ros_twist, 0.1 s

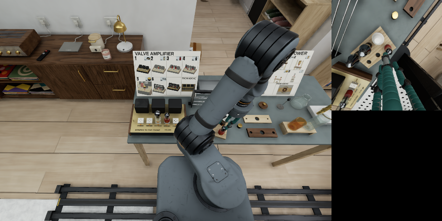R 366 -139 141, 0 1 -100, -25 -97 -1, 39. Base. Camera 9 169 826, 53 1 -85, 1 -100 0

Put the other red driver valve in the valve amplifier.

twist: {linear: {x: -0.013, y: -0.053, z: -0.088}, angular: {x: -0.02, y: 0.01, z: -0.10}}
gripper: {position: 0.039}
cmd_vel: {linear: {x: 0.000, y: 0.000}, angular: {z: 0.00}}
